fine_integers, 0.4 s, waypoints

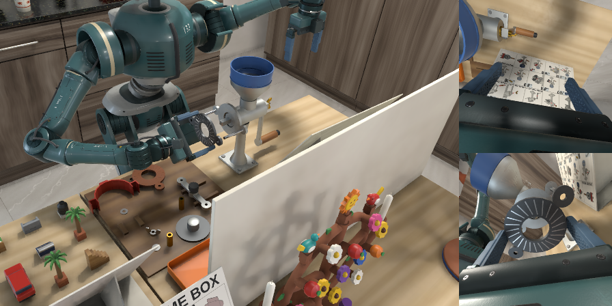R 408 -83 973, 0 100 -1, 76 -1 -65, 101. L 440 265 1150, 0 0 -100, 0 100 0, 110. Base. Camera 1192 -697 1682, -58 54 -62, 64 77 7
40804,-8324,97300,-14755,-6809,-6770,10132,44046,26466,114985,31,-31413,14,11000,0,0,0

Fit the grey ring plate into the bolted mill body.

40767,-7519,97397,-14729,-6820,-6761,9399,44026,26453,114995,29,-31417,11,11000,-6,2,0
